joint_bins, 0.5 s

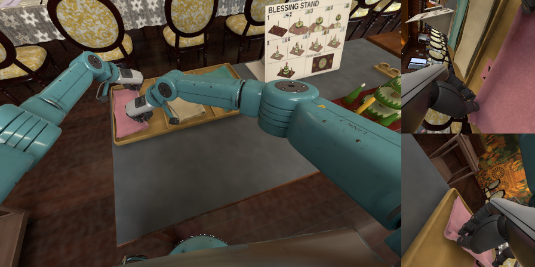R joints 80 -1 -89 57 88 -34 -48, 575 144 40, 34 13 -93, -4 99 13, 0, tips 16 36 125, 22 50 126, 3 49 125. L joints 76 12 -52 29 80 -46 -87, 747 178 42, 49 15 -86, -28 96 1, 0, tips 17 -38 125, 22 -52 126, 2 -46 125. Torso joints 265. Base. Head -8 55. Camera 156 -10 509, 57 -8 -82, -14 -99 0

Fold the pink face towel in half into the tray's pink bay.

127 137 129 133 129 124 123 0 128 128 128 128 128 128 128 128 128 134 110 132 101 131 135 114 0 128 128 128 128 128 128 128 128 128 128 128 128 128 128 128
